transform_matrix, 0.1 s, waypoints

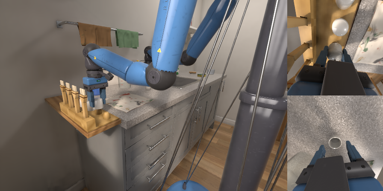R 573 -233 985, 0 0 -100, -100 -1 0, 70. L 443 283 972, 0 0 -100, 1 -100 0, 46. Base. Camera -110 573 1199, 64 -70 -31, -74 -68 1
right matrix: 0.013 -1.000 -0.003 0.573 -1.000 -0.013 -0.001 -0.233 0.000 0.003 -1.000 0.985; gripper: 0.070
left matrix: 1.000 0.011 0.000 0.443 0.011 -1.000 0.002 0.283 0.001 -0.002 -1.000 0.972; gripper: 0.046
base: 0.000 0.000 0.000

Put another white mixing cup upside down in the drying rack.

right matrix: 0.012 -1.000 0.001 0.574 -1.000 -0.012 0.003 -0.232 -0.003 -0.001 -1.000 0.985
left matrix: 1.000 0.012 0.005 0.445 0.012 -1.000 -0.010 0.283 0.005 0.010 -1.000 0.967; gripper: 0.041
